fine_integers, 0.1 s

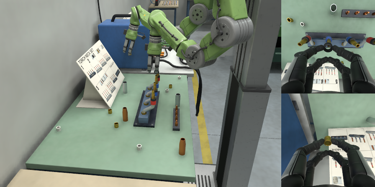R 529 -412 189, 29 0 -96, 0 100 0, 14, tips 18 -15 147, 18 15 147, -18 5 146, -18 -6 146. L 331 -71 196, 7 0 -100, 0 100 0, 20, tips 18 17 146, 18 -18 146, -18 -5 145, -18 6 145. Base. Camera 230 1089 652, 13 -88 -45, -99 -13 -3
52933,-41193,18852,2,28461,17,1407,1845,-1550,14652,1842,1457,14653,-1842,497,14570,-1842,-575,14565,33136,-7103,19630,52,30739,36,1961,1828,1721,14583,1842,-1839,14570,-1842,-541,14524,-1842,555,14518,0,0,0

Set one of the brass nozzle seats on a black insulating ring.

52913,-41172,18879,0,28461,10,0,1845,-326,14153,1842,-318,13874,-1842,-990,13774,-1842,912,13769,33110,-7022,19274,53,30741,9,509,1828,756,14215,1842,-378,14016,-1842,844,13818,-1842,-827,13813,15,9,0
